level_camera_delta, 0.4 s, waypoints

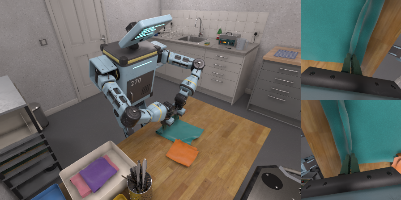R 68 860 932, -12 99 10, 77 15 -62, 5. L 167 861 1045, -13 98 11, -77 -17 61, 5. Base. Camera 1651, -2 54 84, 100 4 0

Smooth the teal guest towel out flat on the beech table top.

R484481513501500502501 L480480518501500502501 B500500500
